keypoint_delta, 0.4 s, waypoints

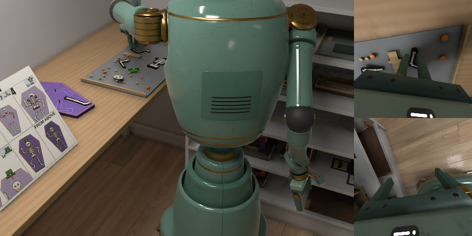R 496 1180 1181, 29 96 1, -50 16 -85, 110. L -211 828 1847, 0 100 0, 74 0 68, 23. Base. Camera 1648, 0 56 83, 100 0 0

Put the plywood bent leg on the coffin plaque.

L502505499 B500500500
